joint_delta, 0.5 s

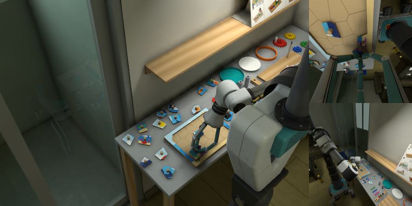R joints 25 61 -74 124 50 -47 -82, 348 -131 58, 6 45 -89, -81 55 23, 9, tips 0 -9 199, 9 5 199, -10 6 199. Torso joints 520. Base. Camera -224 515 1262, 54 -41 -73, -64 -77 -4

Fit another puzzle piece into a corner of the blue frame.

R502496496483516513476491t500503499i496498498m505496498 B500500500
